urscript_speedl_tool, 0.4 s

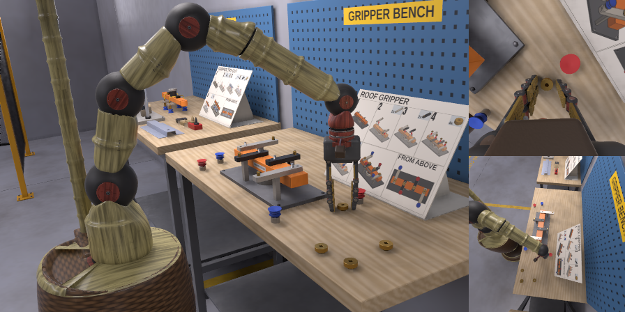R 250 497 1142, 0 100 0, 98 0 -22, 42. Base. Camera 521, -2 29 96, 100 8 0

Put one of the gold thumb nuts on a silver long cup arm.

speedl(in_tool([0.000, 0.000, 0.001, 0.00, 0.00, 0.00]), a=5)
rq_move(229)
set_base([0.000, 0.000, 0.000])
